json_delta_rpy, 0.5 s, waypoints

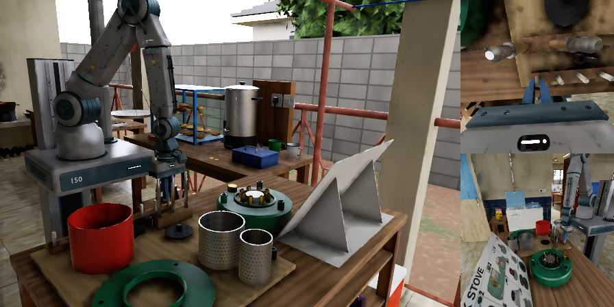R 331 158 872, 0 0 -100, 0 -100 0, 9. Camera 1156 -418 1279, -67 70 -26, 72 69 2

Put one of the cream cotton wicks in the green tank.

{"arm": {"position": {"x": 44.0, "y": 33.2, "z": 109.4}, "grip": 0.07}}
